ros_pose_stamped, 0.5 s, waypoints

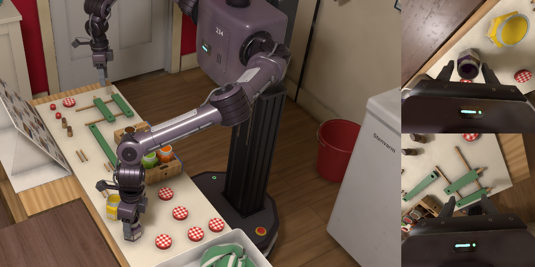R 396 -329 137, 0 18 -98, -49 -86 -15, 62. L 592 308 66, -1 0 -100, -72 -70 1, 66. Base. Camera 1030 1237 1280, -44 -63 -64, -85 53 7
right_pose: {position: {x: 0.3958, y: -0.3289, z: 0.1370}, orientation: {x: -0.964, y: 0.251, z: 0.022, w: 0.086}}
right_gripper: {position: 0.0615}
left_pose: {position: {x: 0.5918, y: 0.3080, z: 0.0661}, orientation: {x: 0.921, y: -0.390, z: -0.003, w: 0.002}}
left_gripper: {position: 0.0665}
base: {forward: 0.0000, left: 0.0000, turn_left: 0.000}

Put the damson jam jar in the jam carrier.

right_pose: {position: {x: 0.3961, y: -0.3283, z: 0.1372}, orientation: {x: -0.964, y: 0.251, z: 0.022, w: 0.086}}
left_pose: {position: {x: 0.5917, y: 0.3070, z: 0.0648}, orientation: {x: 0.921, y: -0.390, z: -0.003, w: 0.002}}
left_gripper: {position: 0.0265}
